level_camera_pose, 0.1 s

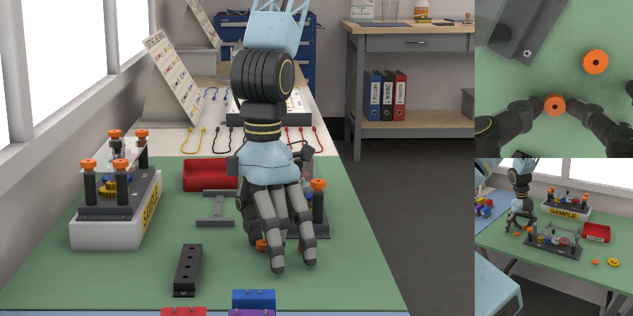R 38 438 1059, 0 100 -1, 48 -1 -88, 26, tips 0 -25 176, 30 94 176, 0 24 178, -30 94 176. Base. Camera 462, 0 27 96, 100 1 0
R510610515500600499548499412026t500500500i500500500m500500500r500500500 B500500500

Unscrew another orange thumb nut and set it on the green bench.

R510610515500600499548499412029t500496500i500504498m500502499r500504498
